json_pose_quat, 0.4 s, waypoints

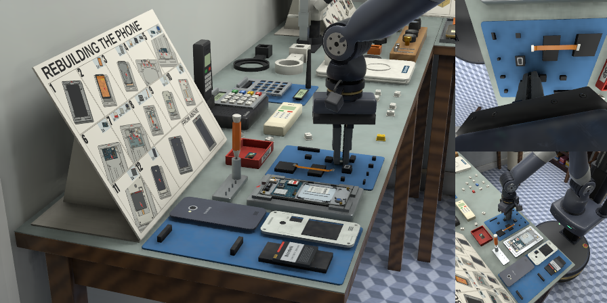R 466 -133 14, 0 0 -100, 96 27 0, 5. Base. Camera 253 1055 537, 32 -86 -39, -94 -34 -2
{"arm": {"position": [0.466, -0.133, 0.014], "rotation": [0.000, 0.606, 0.796, -0.001], "gripper": 0.005}, "base": [0.000, 0.000, 0.000]}

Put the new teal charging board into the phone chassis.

{"arm": {"position": [0.465, -0.133, 0.019], "rotation": [0.000, 0.606, 0.796, 0.000], "gripper": 0.006}}
